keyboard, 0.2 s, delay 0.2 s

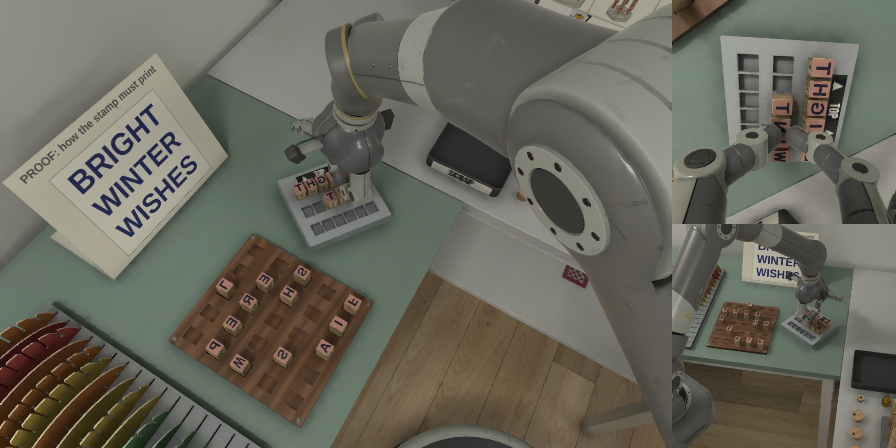R 42 679 465, -3 100 6, -43 -7 90, 3, tips 0 -15 176, 30 124 157, 0 11 178, -30 125 157. Camera 749, 4 87 49, 100 -5 0

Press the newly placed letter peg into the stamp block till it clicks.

> f4 x3 thumb 0 5 -3 index 0 -1 2 middle 0 -10 -6 ring 0 -2 1
